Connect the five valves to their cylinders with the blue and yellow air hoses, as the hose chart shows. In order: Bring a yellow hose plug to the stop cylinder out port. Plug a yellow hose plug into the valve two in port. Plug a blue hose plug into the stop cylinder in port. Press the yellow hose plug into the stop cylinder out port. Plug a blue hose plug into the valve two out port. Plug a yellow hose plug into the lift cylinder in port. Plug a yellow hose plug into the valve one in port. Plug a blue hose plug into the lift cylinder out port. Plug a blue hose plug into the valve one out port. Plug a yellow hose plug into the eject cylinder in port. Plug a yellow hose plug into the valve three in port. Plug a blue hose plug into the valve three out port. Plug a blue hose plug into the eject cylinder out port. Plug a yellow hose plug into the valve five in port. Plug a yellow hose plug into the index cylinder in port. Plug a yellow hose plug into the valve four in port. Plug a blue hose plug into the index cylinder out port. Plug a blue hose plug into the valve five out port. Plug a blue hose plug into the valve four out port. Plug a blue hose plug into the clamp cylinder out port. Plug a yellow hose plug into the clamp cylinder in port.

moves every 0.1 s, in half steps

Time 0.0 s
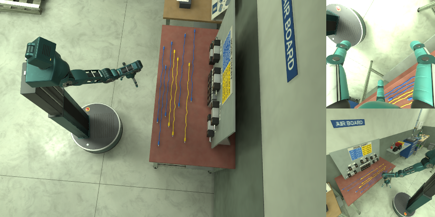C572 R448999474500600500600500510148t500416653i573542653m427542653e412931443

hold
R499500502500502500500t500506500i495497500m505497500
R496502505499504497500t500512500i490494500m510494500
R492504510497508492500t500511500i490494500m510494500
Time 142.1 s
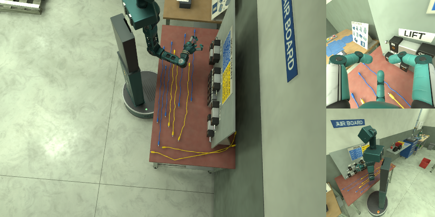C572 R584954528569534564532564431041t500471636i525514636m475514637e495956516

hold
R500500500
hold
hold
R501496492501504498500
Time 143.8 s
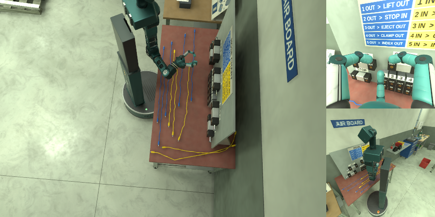C572 R574933479598497518517553417041t500471636i525514636m475514637e492956513

R466474439496524483500
R476482456498518488500
R484488474498510493500
R492494488
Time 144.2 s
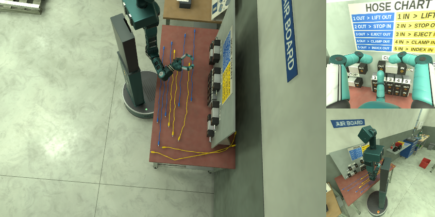C572 R569930471599489508512550414041t500471636i525514636m475514637e492956513

hold
hold
hold
R505504504499500502500
R508510507500498506500
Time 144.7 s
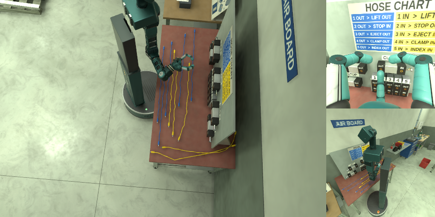C572 R570930471599491508511550414041t500471636i525514636m475514637e492956513

R517518517500492515500
R525526525502488522500
R530532533501486526500
R530536538501486530500
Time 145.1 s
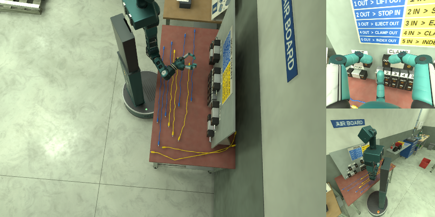C572 R575936477598506516510552415041t500471636i525514636m475514637e493956512

R530540540500486532500
R526542538500486532500
R521542538499486534500
R519540540499488534500
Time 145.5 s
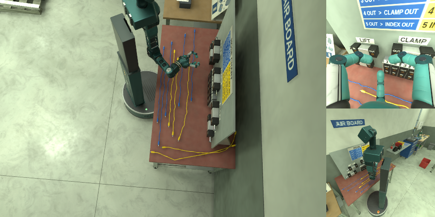C572 R580946486592530525506554416041t500471636i525514636m475514637e495956511

R518540537498488533500
R514540536498490533500
R511538537497492535500
R509536538497492535500
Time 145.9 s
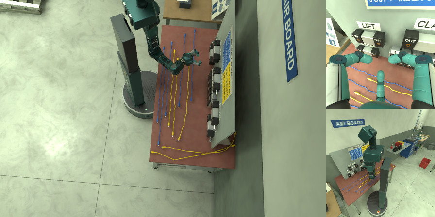C572 R583954493581550530499553415041t500471636i525514636m475514637e497956510

R505536536497494535500
R503536536495496535500
R501536535495498535500
R501534535495498535500
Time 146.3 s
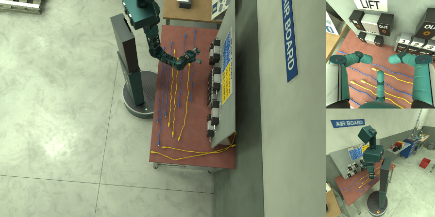C572 R583963501563572530487548413041t500471636i525514636m475514637e499956510

R499532534493500534500
R498530532492500536500
R496528531491502535500
R494524532491506533500
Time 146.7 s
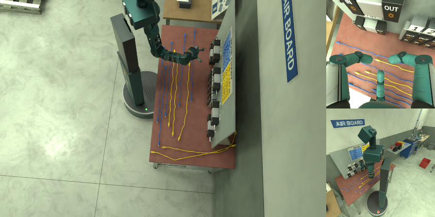C572 R582970508543587524475537411041t500471636i525514636m475514637e503955511

R491522533489508532500
R488520532489508532500
R486516531488510530500
R486514531488514530500
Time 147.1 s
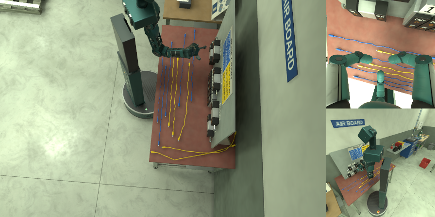C572 R579975514523596514462522410041t500471636i525514636m475514637e505955513

R486514531486516529500
R486512531487516527500
R486508529489516523500
R486504525488516519500
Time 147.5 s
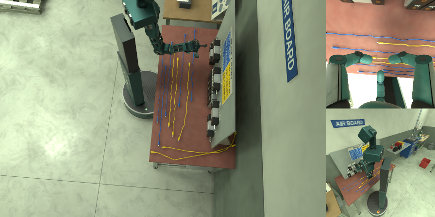C572 R575977520505600503448506415041t500471636i525514636m475514637e508955515

R491502518491512512500
R493500512495508507500
hold
R499500502
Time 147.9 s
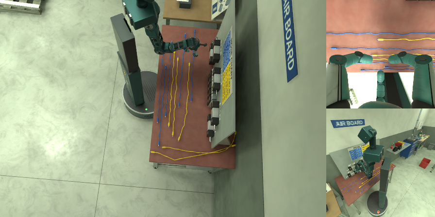C572 R574977522501600500444500417041t500471636i525514636m475514637e508955517

hold
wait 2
R500508500e502506501
R500520500e502520501
R498534499e502534501
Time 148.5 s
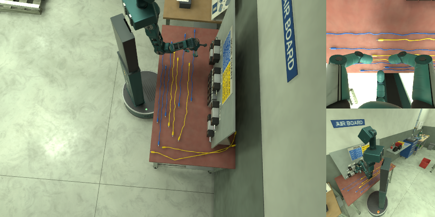C572 R574979522501600500444500417041t500471636i525514636m475514637e508956517

R500544500e500542500
R500554500e496544500
R500554500e496544500
R500546500e500542500
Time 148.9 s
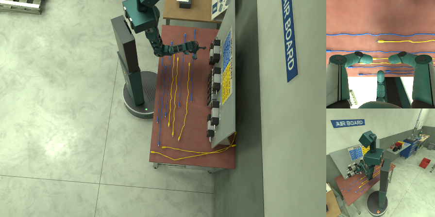C572 R574990522500600500444500417041t500471636i525514636m475514637e507966517

R500540500e503542499
R500540500e503542499
R500544500e500542500
R500542500e502542501
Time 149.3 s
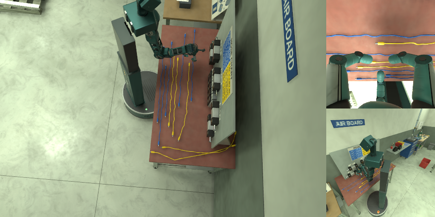C572 R574999522501600500444500417041t500471636i525514636m475514637e507975517

R500542500e503542499
R500542500e503542499
R500542500e502542501
R500538500e503542499
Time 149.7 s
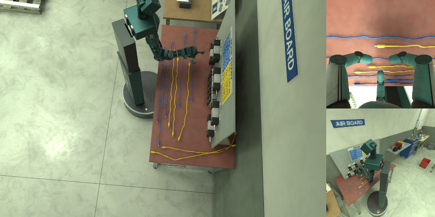C572 R574999522501600500444500417041t500471636i525514636m475514637e507984517

R500530500e509540499
R500516500
hold
hold
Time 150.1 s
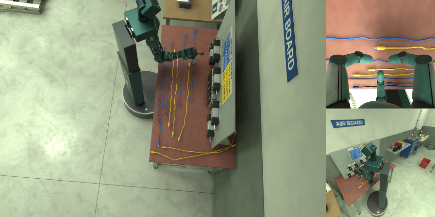C572 R574999522501600500444500417041t500471636i525514636m475514637e508989517

hold
hold
R500504500t500501500
R502514501
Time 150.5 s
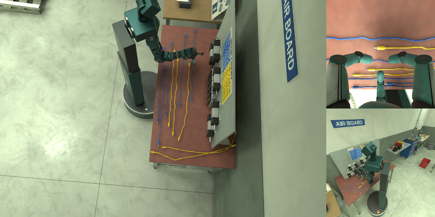C572 R574999522501600500444500417041t500471636i525514636m475514637e508989517

R503526499
R506546496
R509562495500500500500
R507564494
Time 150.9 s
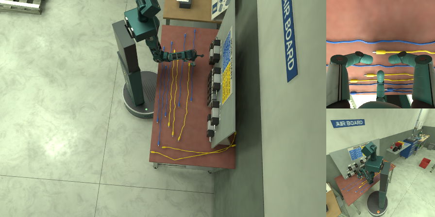C572 R575999521500600500444500417041t500472636i525514636m475514637e505990517

R504556495502500501500
R501546498
R500538500
R500532500
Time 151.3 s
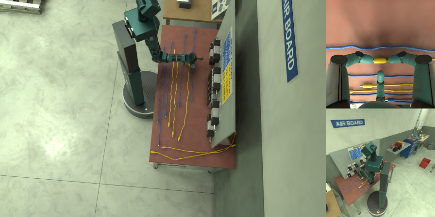C572 R575999521500600501444500417041t500472636i525514636m475514637e503990517

R500526500
R500516500
R500508500
Rm501500500
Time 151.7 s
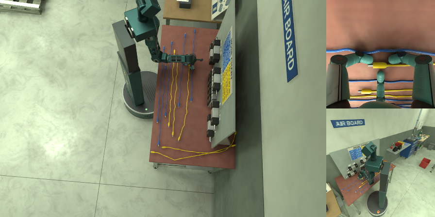C572 R575999521500600501444501417041t500472636i525514636m475514636e502990517

hold
Ri499500500
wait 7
Rt500505500i496498500m504497500
hold
Ri496498500
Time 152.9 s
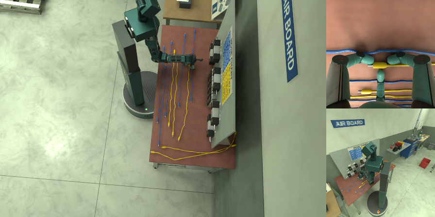C572 R575999521500600501444501417034t500475636i522513636m478513636e502990517

R500502500t500503500i496498500m504498500
Rt500503500i496498500m504498500
Rt500503500i496498500m504498500
Rt500504500i496498500m504498500
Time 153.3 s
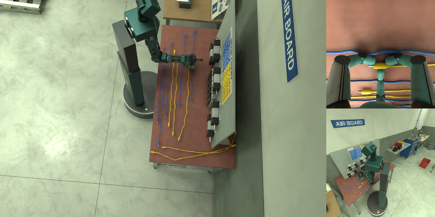C572 R576999521500600501444501417025t500478636i518510636m482510636e502990517

Rt500504500i496498500m504498500
Rt500504500i496498500m504498500
Rt500499500i496498500m500500501
R500500500502500501500t500501499i498499499m503498499
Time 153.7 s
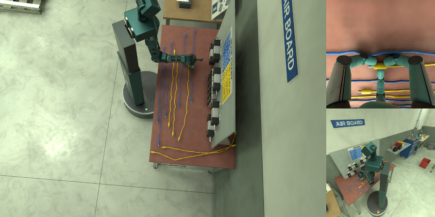C572 R575999521500600501444501417019t500481637i515508637m485509637e502990517

R500498500504500500500t500503498i495497497m505497497
R500494500509500499500
R500486500518500498500
R501480498527500498500
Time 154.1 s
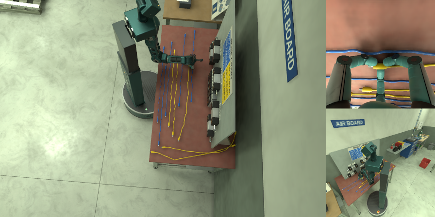C572 R575999521501600508444507417017t500482635i514508636m485509637e502990517

R501482498529500498500
R501486498529500498500
R500488500529500498500
R500490500529500498500
